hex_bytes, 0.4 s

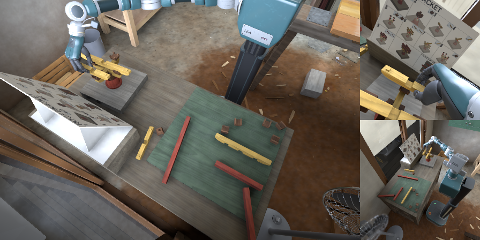R -418 657 615, 13 99 -9, -44 -2 -90, 15, tips 15 31 124, 24 61 125, 6 60 125, -10 42 56, -22 42 51. Base. Camera 1707, 0 88 47, 100 0 0

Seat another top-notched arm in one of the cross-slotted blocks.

7ED8008408078027E4FE6800800800800800800800800800800800800800800800800800800
